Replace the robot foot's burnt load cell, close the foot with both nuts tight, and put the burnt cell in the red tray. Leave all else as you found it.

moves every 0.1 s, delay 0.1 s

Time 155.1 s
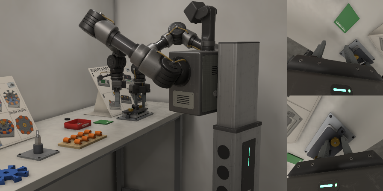C509 R495598761500600500585500553036e549496774 L468585707500600500496500600058e448486655

R500499500500448500500
R500500500500447500500e500501501
R500500500500447500500
R500500501500447500500e501501502
R500500500500447500500
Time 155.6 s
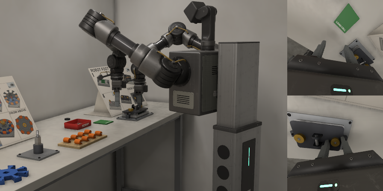C509 R495598761500600500502500600036e549496774 L468585707500600500496500600058e448486655

R501500500500447500500e501499500
R501499500500448500500e501501502
R500500500500447500500e501500501
R500500500500448500500e500501501
R500500500500463500500
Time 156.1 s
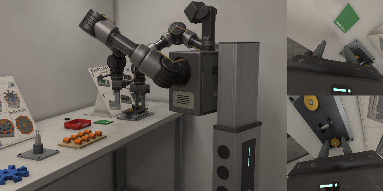C509 R495598761500600500418500558036e549495773 L468585707500600500496500600058e448486655

R500500500500484500500
hold
R500500500500500500463
hold
hold
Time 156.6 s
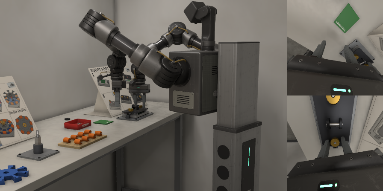C509 R495598761500600500404500527036e549496773 L468585707500600500496500600058e448486655

hold
hold
R500500500500516500500
R500500500500537500500
R500500500500550500500
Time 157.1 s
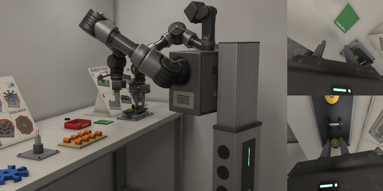C509 R495598761500600500406500535026e549496774 L468585707500600500496500600058e448486655

R500500500500552500500
R500500500500553500500
R500500500500553501500
R500500500500554501500
R500500500500553500500
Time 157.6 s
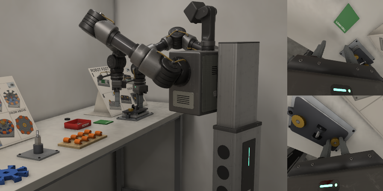C509 R495598761500600500476500597026e549503779 L468585707500600500496500600058e448486655

R500500500500553500500
R500500500500553500500
R500500500500553500500e500509504
R500500500500553500500e500500500
R500500500500553500500
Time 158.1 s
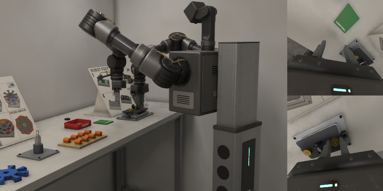C509 R495598761500600500567500574026e549509783 L468585707500600500496500600058e448486655

R500500500500553500500e500500500
R500500500499553500500e501499500
R500500500500553500500e501497499
R500500500500553500500e500500500
R500500500500553500500e500499500
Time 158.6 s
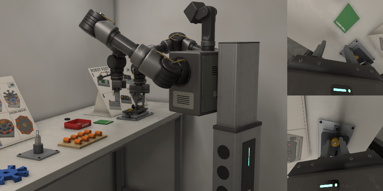C509 R495598761500600500599500484026e549509783 L468585707500600500496500600058e448486655

R500500500500553500500e500501501
R500500500500553500500e500500500
R500500500500553500500e501501501
R500500500500552500500e500500500
R500500500500538500500e500497499
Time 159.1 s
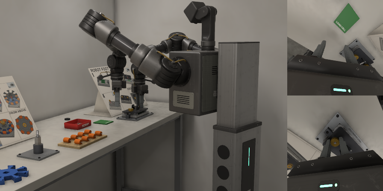C509 R495598761500600500542500409026e549509783 L468585707500600500496500600058e448486655

R500500500500518500500
hold
hold
R500500500500502500514
hold
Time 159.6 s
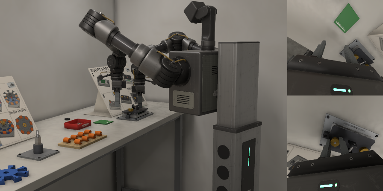C509 R495598761500600500510500401026e549508782 L468585707500600500496500600058e448486655

hold
hold
R501499500
R501494500
R500486500500500500512
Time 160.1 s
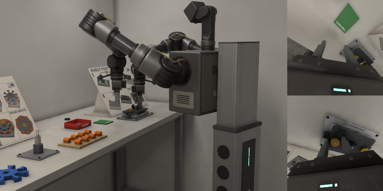C509 R495598761500600500508500400040e549508782 L468585707500600500496500600058e448486655

R506476502
R515468506500500500508e519473505
R527468511e529470511
R537472514e536475518
R535479514e533483518
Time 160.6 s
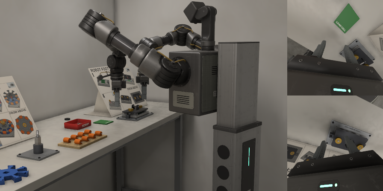C509 R503584764499600500508500400060e557498785 L468585707500600500496500600058e448486655

R526486511
R514493505
hold
R501500500
hold
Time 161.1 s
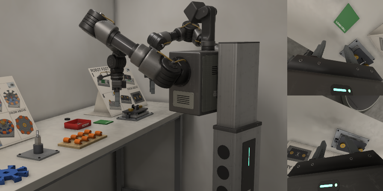C509 R513579768500600500508500400060e568493791 L468585707500600500496500600058e448486655

hold
hold
hold
hold
hold
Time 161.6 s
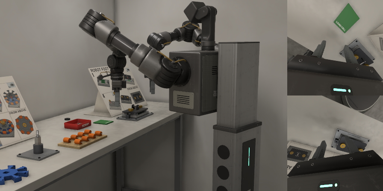C509 R513579768500600500508500400060e568493791 L468585707500600500496500600058e448486655

hold
hold
hold
hold
hold
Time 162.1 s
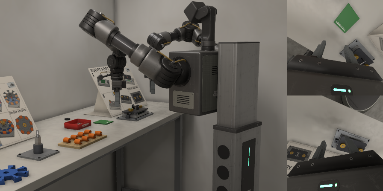C509 R513579768500600500508500400060e568493791 L468585707500600500496500600058e448486655

done
